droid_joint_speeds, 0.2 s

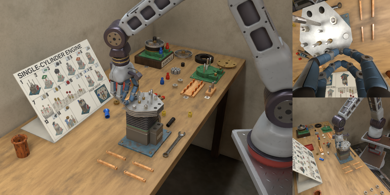R joints 19 26 103 -6 53 -62, 779 -194 186, -6 -6 -100, 70 71 -9, 8, tips 18 -12 145, 18 12 146, -18 4 146, -18 -6 146. Torso joints 399. Base. Camera 755 752 761, -5 -85 -52, -100 6 0

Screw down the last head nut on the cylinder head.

[0.01, -0.02, 0.03, 0.07, -0.08, -0.46, 0.95, 0.000, -0.015, 0.005, 0.000, 0.020, 0.008, 0.000, 0.021, 0.007, 0.000, -0.021, 0.007, 0.000, 0.000, 0.000, 0.00]
